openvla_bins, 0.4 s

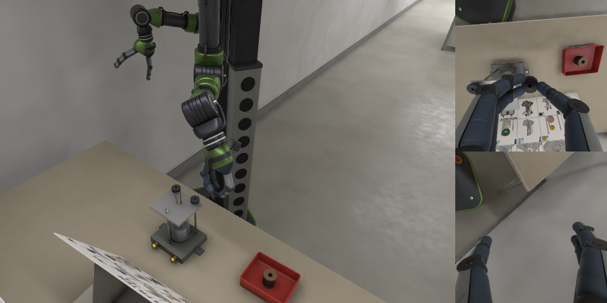R -412 -354 1479, -51 79 34, -77 -25 -59, 126, tips 0 -75 146, 12 74 147, -12 74 147. L -27 107 941, -3 81 59, 69 44 -57, 18, tips 0 18 145, 12 -17 147, -12 -17 147. Base. Camera 882, 4 -80 -59

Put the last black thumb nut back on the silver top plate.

128 128 128 128 128 128 255 128 128 128 128 128 128 128 128 128 58 134 119 128 113 117 6 128 128 128 128 128 128 128 128 128 128 128 128
